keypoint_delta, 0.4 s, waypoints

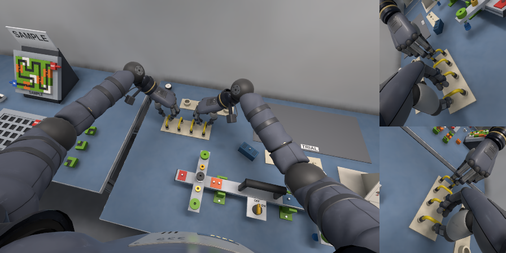R 63 616 422, 0 100 0, -98 0 22, 20, tips 15 30 124, 23 65 125, 6 64 125, -10 40 66, -21 39 60. L -94 615 458, 0 100 0, -98 0 22, 20, tips 15 -29 124, 24 -64 125, 6 -65 125, -10 -41 66, -21 -39 59. Base. Head 6 57. Camera 690, 0 84 55, 100 0 0

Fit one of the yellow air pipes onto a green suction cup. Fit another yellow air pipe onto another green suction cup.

R499510500505500500496500502t500500500i500500500m500500500r499500500l500500500 L500510498495500500504500498t500500500m500500500r500500500l500500500 B500500500 E500500
